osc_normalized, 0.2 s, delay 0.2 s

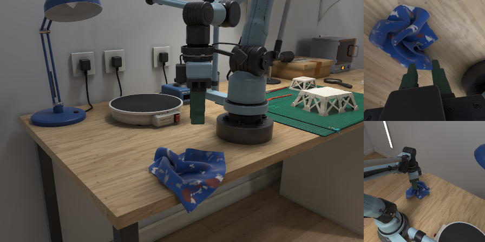R 227 59 864, -1 1 -100, -59 -81 0, 28. Camera 674 582 1084, -58 -75 -32, -79 61 0

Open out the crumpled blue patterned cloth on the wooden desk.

[0.004, -0.037, -0.057, -0.004, -0.001, -0.055, 0.41]
